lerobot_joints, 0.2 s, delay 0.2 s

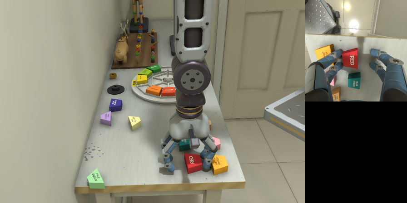R joints -57 49 131 0 0 -4, 431 324 22, 0 0 -100, 50 87 0, 70, tips 18 -43 147, 18 43 147, -18 42 146, -18 -43 146. Torso joints 520. Base. Camera 14 685 550, 71 -45 -54, -56 -83 -5
{"j1.pos": -56.7, "j2.pos": 48.9, "j3.pos": 131.0, "j4.pos": 0.4, "j5.pos": 0.0, "j6.pos": -3.9, "grip.pos": 55, "thumb_x.pos": 18.3, "thumb_y.pos": -42.8, "thumb_z.pos": 146.8, "index_x.pos": 18.4, "index_y.pos": 42.9, "index_z.pos": 146.6, "middle_x.pos": -18.4, "middle_y.pos": 42.3, "middle_z.pos": 146.4, "ring_x.pos": -18.4, "ring_y.pos": -42.9, "ring_z.pos": 146.4, "t1.pos": 519.8, "forward.pos": 0.0, "left.pos": 0.0, "turn_left.pos": 0.0}

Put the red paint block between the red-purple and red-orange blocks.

{"j1.pos": -56.7, "j2.pos": 49.0, "j3.pos": 130.9, "j4.pos": 0.4, "j5.pos": -0.2, "j6.pos": -3.9, "grip.pos": 43, "thumb_x.pos": 18.3, "thumb_y.pos": -34.1, "thumb_z.pos": 146.8, "index_x.pos": 18.4, "index_y.pos": 34.1, "index_z.pos": 146.6, "middle_x.pos": -18.4, "middle_y.pos": 33.6, "middle_z.pos": 146.4, "ring_x.pos": -18.4, "ring_y.pos": -34.2, "ring_z.pos": 146.4, "t1.pos": 519.9, "forward.pos": 0.0, "left.pos": 0.0, "turn_left.pos": 0.0}
